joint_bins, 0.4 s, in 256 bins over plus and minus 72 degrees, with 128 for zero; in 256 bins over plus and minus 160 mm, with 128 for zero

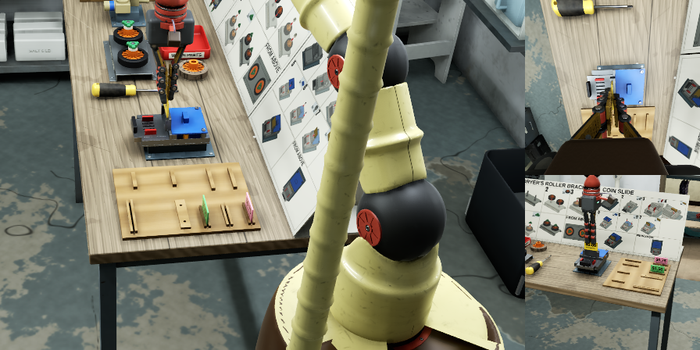R joints 0 37 21 64 0 59 20, 741 -19 136, 0 1 -100, -33 -94 -1, 2. Torso joints 258. Base. Camera -655 734 1113, 65 -48 -60, -53 -84 10

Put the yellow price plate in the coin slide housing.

128 128 128 128 128 128 128 1 128 128 128 128
